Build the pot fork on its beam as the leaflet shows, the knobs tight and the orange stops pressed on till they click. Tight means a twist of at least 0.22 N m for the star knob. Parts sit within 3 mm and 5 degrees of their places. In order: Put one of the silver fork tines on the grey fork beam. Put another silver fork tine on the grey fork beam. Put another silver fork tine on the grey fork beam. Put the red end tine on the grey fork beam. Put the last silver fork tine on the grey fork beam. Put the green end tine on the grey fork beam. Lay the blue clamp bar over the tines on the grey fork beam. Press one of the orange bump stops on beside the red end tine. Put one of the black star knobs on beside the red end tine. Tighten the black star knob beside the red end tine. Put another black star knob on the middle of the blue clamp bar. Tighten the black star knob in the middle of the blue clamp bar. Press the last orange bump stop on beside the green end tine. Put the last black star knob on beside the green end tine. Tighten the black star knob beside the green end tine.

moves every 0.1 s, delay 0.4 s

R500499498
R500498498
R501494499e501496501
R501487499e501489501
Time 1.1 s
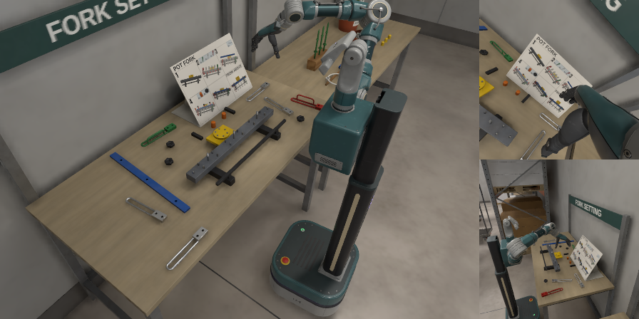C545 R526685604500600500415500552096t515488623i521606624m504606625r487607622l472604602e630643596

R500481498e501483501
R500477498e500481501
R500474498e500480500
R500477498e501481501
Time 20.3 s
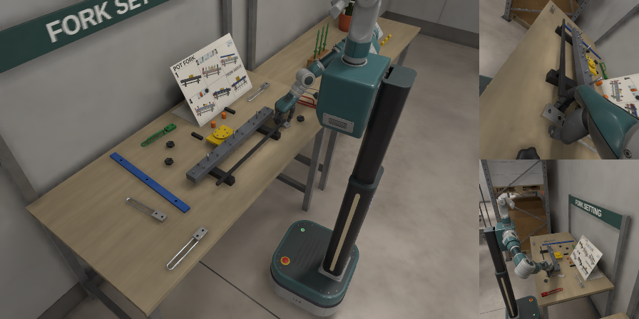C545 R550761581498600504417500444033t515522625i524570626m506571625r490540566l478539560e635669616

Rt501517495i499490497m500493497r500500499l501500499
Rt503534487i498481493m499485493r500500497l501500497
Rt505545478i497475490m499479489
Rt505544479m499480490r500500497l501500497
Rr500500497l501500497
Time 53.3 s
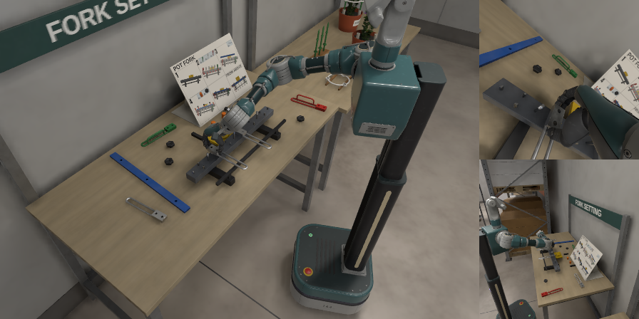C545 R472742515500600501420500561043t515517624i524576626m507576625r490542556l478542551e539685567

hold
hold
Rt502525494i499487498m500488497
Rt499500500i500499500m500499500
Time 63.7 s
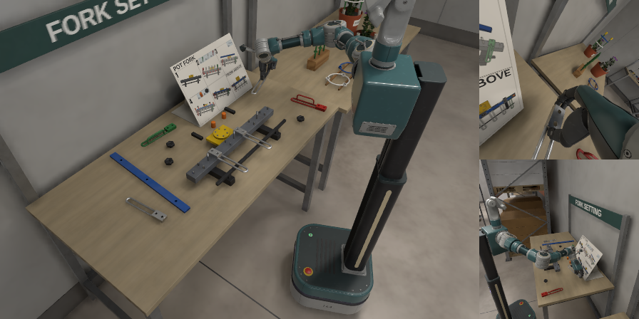C545 R530739647499600500534500594043t516517624i524575625m507575625r490543556l478541551e603671619

R487488440500479500500
R487488439500479500500
R488487439500479500500e481504496
R488487439499478500500e477503494
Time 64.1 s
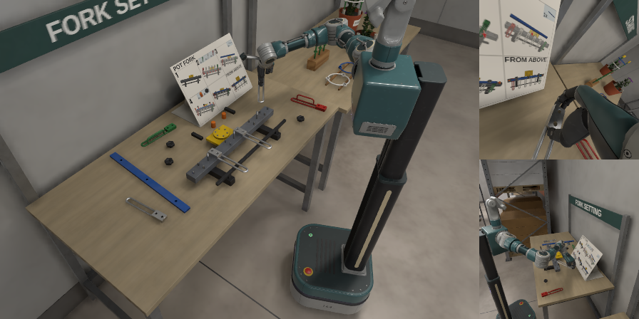C545 R524732622499600500502500600043t516517624i524575625m507575625r490543556l478541551e603670619

R487491439499477500500e474507491
R487496440499476500500e473509489
R489508447500475500500e480510491
R491519457500475500500e487511492
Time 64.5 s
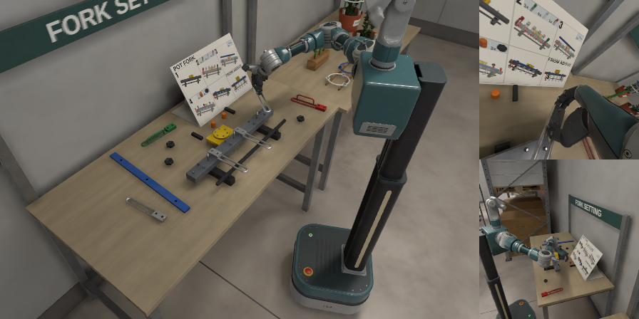C545 R518727597499600500471500596043t516517624i524575625m507575625r490543556l478541551e595673618

R495527472500478500500e498510496
R497530485499483500500e505507500
R500526494499490500500
R501519498
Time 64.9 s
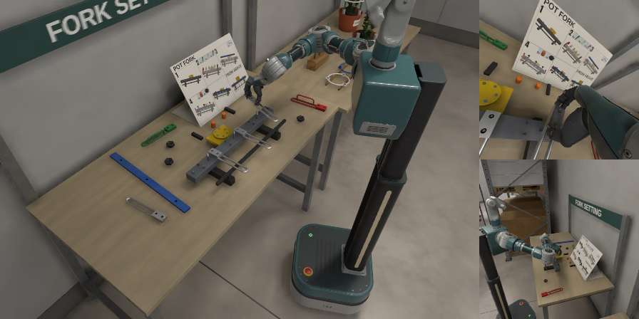C545 R512726572500600500440500580043t516517624i524575625m507575625r490543556l478541551e584676614

R501509500500499501500
hold
R501499499500500500500
hold
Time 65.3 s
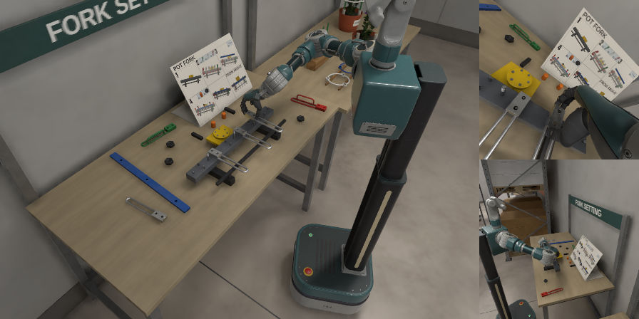C545 R511738564500600500422500562043t516517624i524575625m507575625r490543556l478541551e584680612

R500499499
R500502499500499499500
R500505500
R500508499
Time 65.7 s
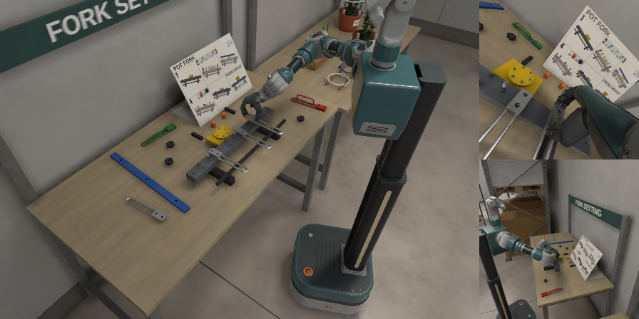C545 R511740564500600500421500561043t516517624i524575625m507575625r490543556l478541551e584681612

R501509499
R501509499
R501508499
R501505499
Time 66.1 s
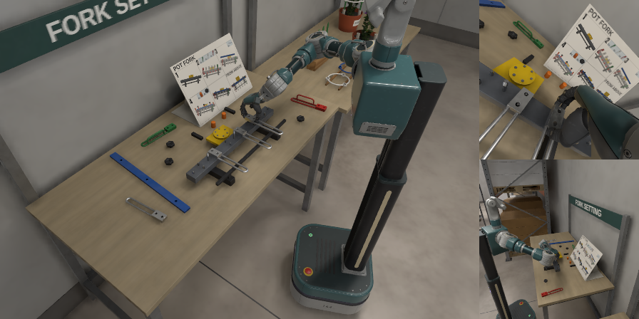C545 R511742565501600500421501561043t516517624i524575625m507575625r490543556l478541551e584681612

hold
hold
hold
R501499499501499500500t502525495i499488498m499488497
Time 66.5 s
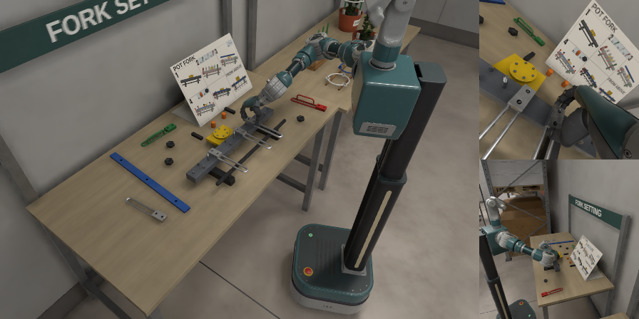C545 R511746565501600500421501561043t516517624i524575625m507575625r490543556l478541551e584683612

Rt499500500i500499500m500499500
R501499499500500500500t500499500i500501500m500501500
Rt500499500i500502500m500502500
R501500498t500499500i500502500m500502500
Rt500498500i500502500m500502500
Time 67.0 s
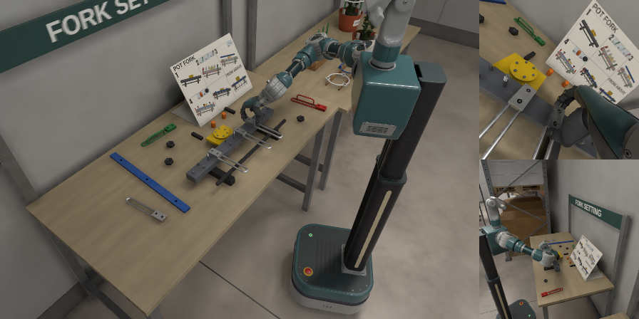C545 R511746565501600500420500560044t516516624i524576625m506575625r490543556l478541551e584683612

Rt500493500i500508500m500508500r500498504l500499503
Rt500492500i499510500m500510500
Rt499494500i499507500m500507500r500498507l501498506
Rt499498500i499502500m500502500r500500504l500499503
Rr500500504
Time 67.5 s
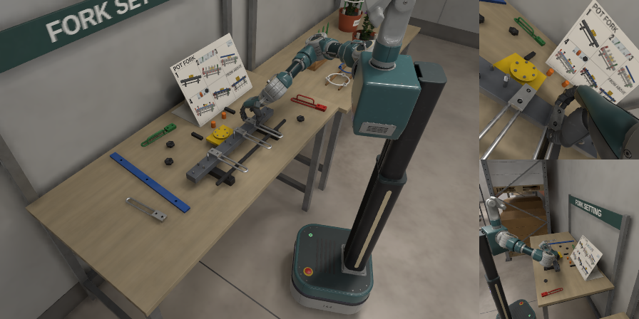C545 R511746565501600500420501560050t516513625i524578625m507578625r490543556l478541551e584683612

Rt500501500r500500502l500500502
Rr500500502
Rr500500502
Rl501500502
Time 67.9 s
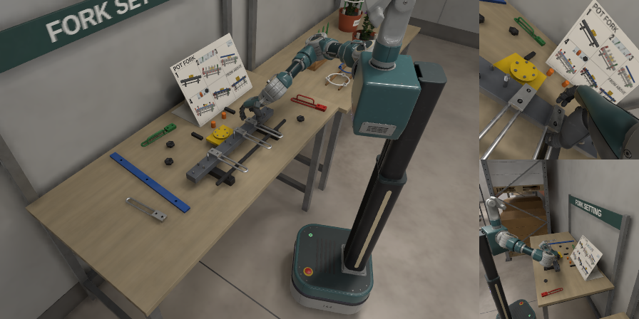C545 R511746565501600500420501560066t515506625i524587626m507587625r490541562l479539556e584683612

R500493499500497500500r500499501
R500483499500492500500r500499501
R502471500500484500500
R504460501500476500500
R509458504500469500500
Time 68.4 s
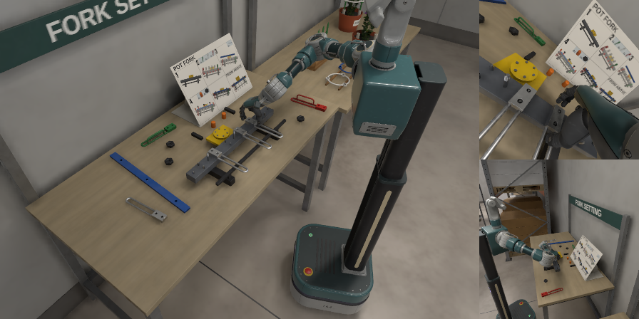C545 R511746565501600500420501560065t515507625i523587626m507587625r490541565l479539559e584683612

R517465507500465500500
R526478511499463500500
R534493514499462500500
R536503517499464500500
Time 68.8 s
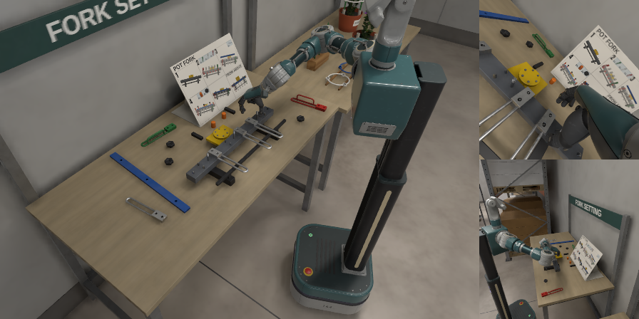C545 R511733565501600500407501536065t515507625i523587626m507587625r490540566l479539559e590676616

R535508516499467500500
R533510515499470500500
R533511515499472500500
R532511516499472500500
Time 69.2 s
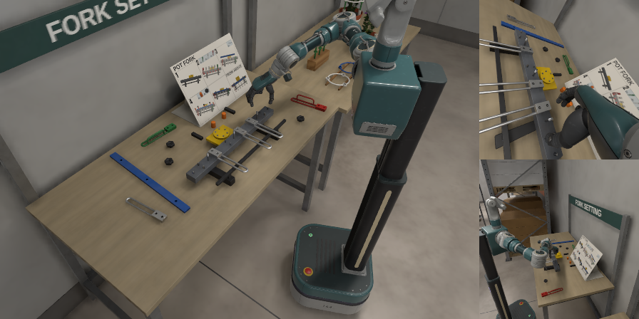C545 R523726571501600501402501483065t515507625i523587626m507587625r490540566l479539559e611664621

R533511516500471500500
R535512517500468500500
R538512518499465500500
R541513519499463500500
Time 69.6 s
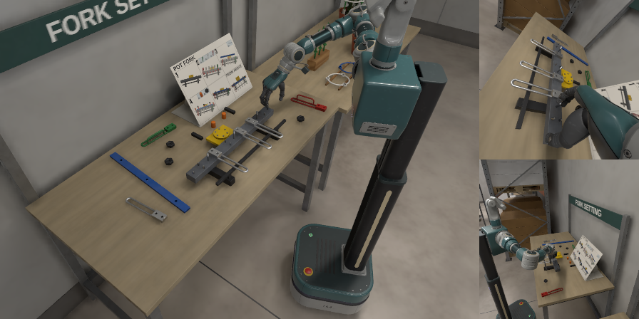C545 R537730578501600500418501443065t515507625i523587626m507587625r490540566l479539559e627657620

R543514520500461500500
R544514521500461499500
R544514521500460499500
R544514521500460499500
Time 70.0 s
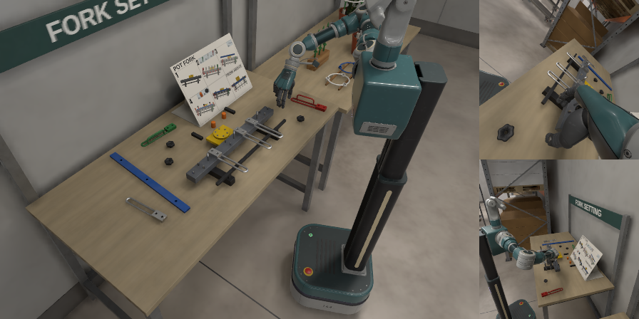C545 R552735586500600500453500412065t515507625i523587626m507587625r490540566l479539559e633653619

R543514521501460499500
R544514522501460499500
R544515521501461499500e502502500
R542514520501463499500e504503500
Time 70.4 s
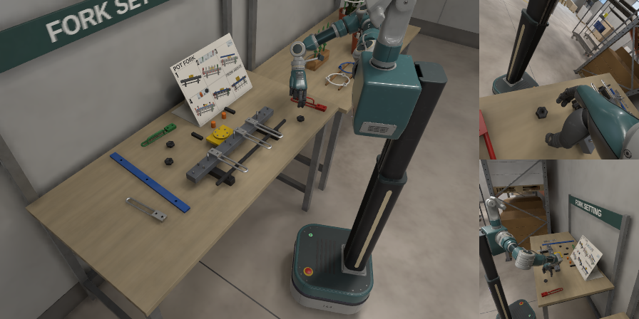C545 R570741595499600499508499400065t515507625i523587626m507587625r490540566l479539559e634653618

R538512519501465499500
R530509515501472499500
R523506510501480499500
R512503506501488499500
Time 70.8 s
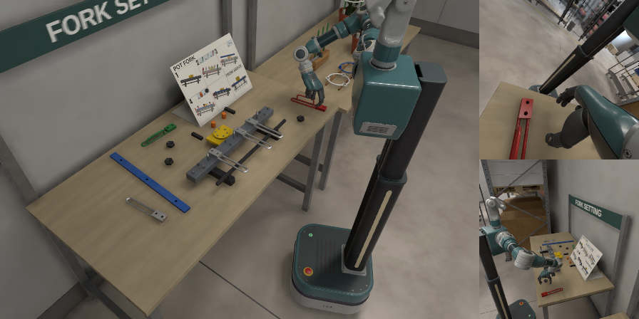C545 R588747604499600499560500420065t515507625i523587626m507587625r490540566l479539559e635652618

R505501502
hold
hold
hold
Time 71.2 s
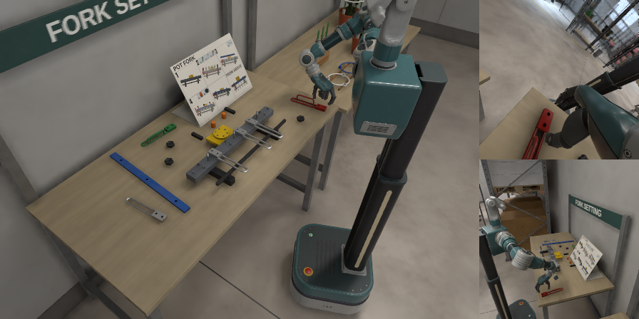C545 R599750610500600499584500447065t515507625i523587626m507587625r490540566l479539559e638651618

hold
R499500499
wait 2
R500500499
hold
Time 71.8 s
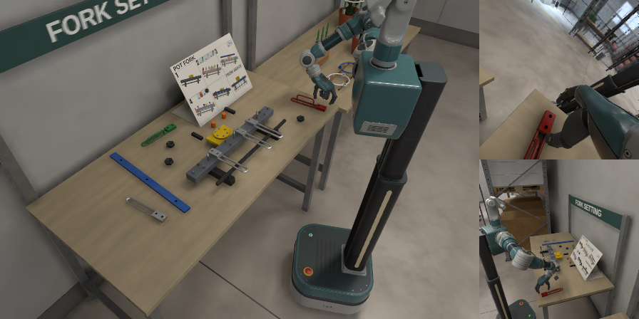C545 R600751611501600500586499448065t515507625i523587626m507587625r490540566l479539559e637651618

hold
R500507499
R500516498
R500519499
R500518499
R500515499
